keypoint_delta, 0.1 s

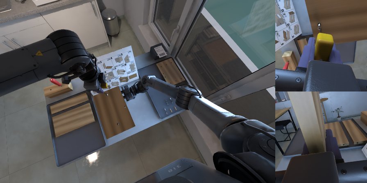R -158 754 211, -91 -2 -40, -40 0 91, 20. L -177 526 201, 1 100 -3, 7 -3 -100, 26. Base. Camera 961, 0 94 33, 100 0 0

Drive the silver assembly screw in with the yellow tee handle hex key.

R499499500492503519508504483 L500502499497501525503499475 B500500500
